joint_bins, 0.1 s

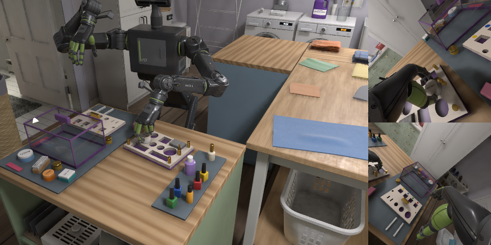R joints 96 31 -52 105 68 -115 60, 474 -132 286, 0 0 -100, 100 0 0, 96, tips 15 -12 123, 21 106 124, 4 106 125, -13 107 122, -28 104 102. L joints 68 38 -57 85 56 -72 23, 615 195 46, 0 0 -100, -96 28 0, 37, tips 15 -21 124, 24 -73 125, 6 -73 125, -11 -43 56, -22 -42 51. Torso joints 356. Base. Camera 1535 667 698, -82 -27 -50, -32 95 1

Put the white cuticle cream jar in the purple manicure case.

128 128 128 128 128 128 128 255 128 128 128 128 128 128 128 128 128 128 128 128 128 128 128 128 128 128 128 128 129 128 58 128 128 128 128 128 128 128 128 128 128 128 128 128 128 128 128 128 128 128
